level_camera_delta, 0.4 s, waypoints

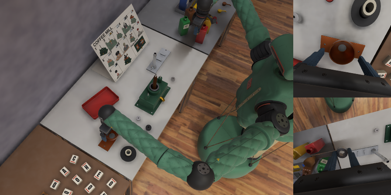R 359 1142 1159, 0 100 0, -51 0 -86, 34. L -137 1313 558, 0 100 0, -51 0 -86, 107. Camera 1384, 4 86 51, 100 -4 0

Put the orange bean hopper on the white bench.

R500499500500500500467 L500479500
